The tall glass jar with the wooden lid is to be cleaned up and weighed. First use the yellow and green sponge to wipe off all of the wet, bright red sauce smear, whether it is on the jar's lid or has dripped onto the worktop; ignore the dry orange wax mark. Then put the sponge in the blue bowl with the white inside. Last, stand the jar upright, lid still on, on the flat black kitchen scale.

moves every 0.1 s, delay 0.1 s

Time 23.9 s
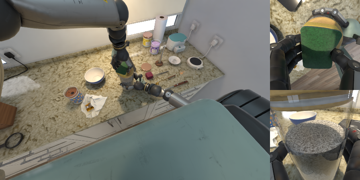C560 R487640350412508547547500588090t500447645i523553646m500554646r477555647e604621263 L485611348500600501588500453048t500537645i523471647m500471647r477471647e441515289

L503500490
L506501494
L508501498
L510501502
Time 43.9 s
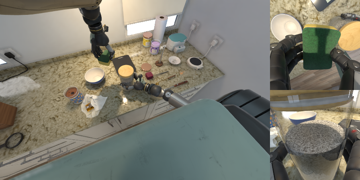C560 R487640350412508547547500588090t500446645i523553647m500554647r477555647e604622263 L455598360500600500595500470048t500537645i523471647m500471647r477471647e435512287

L460513501501487500500
L461516502501487500500e480518504
L464517503500487500500
L469519503500487501500
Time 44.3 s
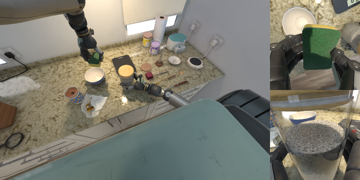C560 R487640351412508547547500588090t500446645i523553647m500554647r477555647e604621263 L440604362501600500599499487048t500537645i523471647m500471647r477471647e427516287

L473520502500488501500
L478522501500488500500
L482522501501488500500
L485520500501490500500
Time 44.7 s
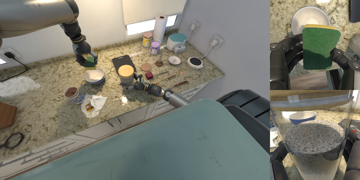C560 R487640350412508547547500588090t500446645i523553647m500554647r477555647e604621263 L429614363500600500600500506048t500537645i523471647m500471647r477471647e423523289

L488517499500492500500
L492514499500493500500
L496511499501494500500
L497508499
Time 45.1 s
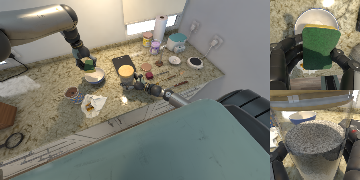C560 R487640350412508547547500588090t500446645i523553647m500554647r477555647e604621263 L424622364500600500598500519048t500537645i523471647m500471647r477471647e420530290

L497504499500498500500
hold
hold
hold
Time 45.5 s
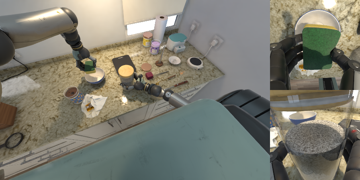C560 R487640350412508547547500588090t500446645i523553647m500554647r477555647e604621263 L424623364500600500598500521048t500537645i523471647m500471647r477471647e420531290

hold
R500498499
R500496500
R500494499
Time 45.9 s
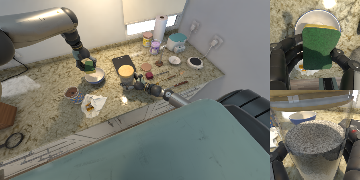C560 R487640350412509547547500588090t500446645i523553647m500554647r477555647e604621263 L424623364500600500598500521048t500537645i523471647m500471647r477471647e420531290

R500490499
R499486498
R499484498
R499485497
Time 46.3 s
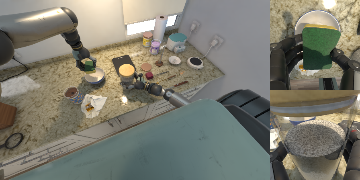C560 R487637350412508547547500588089t500447645i523553647m500554647r477555647e605621262 L424623364500600500598500521048t500537645i523471647m500471647r477471647e420531290

R499485498
R499489498
R499492499
hold
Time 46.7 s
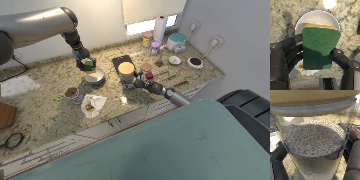C560 R487634350412508547547500588089t500447645i523553647m500554647r477555647e606620263 L424623364500600500598500521048t500537645i523471647m500471647r477471647e420531290

hold
R500497498500500499500
hold
hold
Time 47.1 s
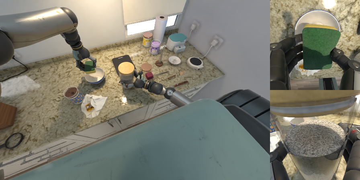C560 R487633350412509547547500588089t500447645i523553647m500554647r477555647e606620263 L424623364500600500598500521048t500537645i523471647m500471647r477471647e420531290

R501497498 L501499498
R502497497 L502499498501501500500
R504497496500501500500e503497499 L505498499502502500500
R507497495500502500500e505497497 L508497500502502500500
